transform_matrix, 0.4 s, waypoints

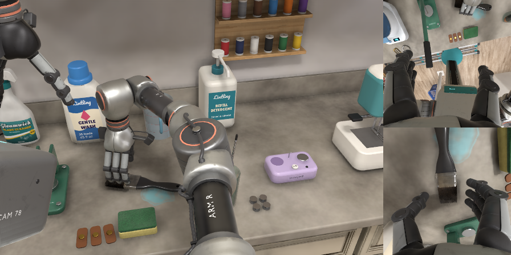R 663 45 971, 0 0 -100, -100 7 0, 75, tips 0 -47 145, 23 46 147, 0 46 146, -23 45 146. L 465 135 1319, 0 0 -100, 0 -100 0, 126, tips 0 76 145, 23 -74 147, 0 -74 147, -23 -74 147. Base. Camera -93 -245 1670, 81 10 -58, 12 -99 -1
right matrix: -0.070 -0.998 -0.004 0.663 -0.998 0.070 0.000 0.045 0.000 0.004 -1.000 0.971; gripper: 0.075; thumb: 0.000 -0.047 0.145; index: 0.023 0.046 0.147; middle: 0.000 0.046 0.146; ring: -0.023 0.045 0.146
left matrix: 1.000 0.000 0.001 0.465 0.000 -1.000 0.000 0.135 0.001 0.000 -1.000 1.319; gripper: 0.126; thumb: 0.000 0.076 0.145; index: 0.023 -0.074 0.147; middle: 0.000 -0.074 0.147; ring: -0.023 -0.074 0.147
base: 0.000 0.000 0.000

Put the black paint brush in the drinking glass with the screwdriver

right matrix: -0.078 -0.997 0.002 0.663 -0.997 0.078 0.005 0.045 -0.005 -0.001 -1.000 0.951; index: 0.023 0.045 0.147; middle: 0.000 0.045 0.146
left matrix: 1.000 0.000 0.001 0.465 0.000 -1.000 0.000 0.134 0.001 0.000 -1.000 1.319
base: 0.000 -0.001 0.000
